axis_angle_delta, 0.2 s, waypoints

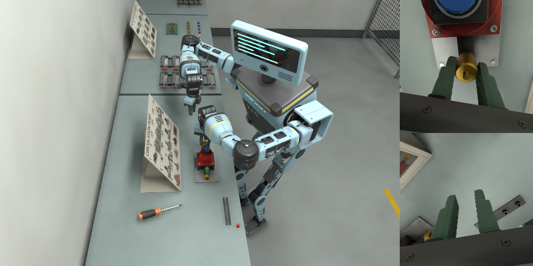R 348 -264 122, 0 0 -100, -82 -57 0, 23. L 386 -58 77, 0 0 -100, 73 -69 0, 27. Base. Camera 1012 868 1260, -38 -60 -70, -86 50 4

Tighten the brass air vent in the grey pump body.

right position: 0.0 0.0 -0.1; rotation: 0.01 0.99 0.10 0.1
left position: 0.1 0.0 0.0; rotation: 0.00 0.00 -1.00 29.3; gripper: 2.2
base: 0.0 0.0 0.0
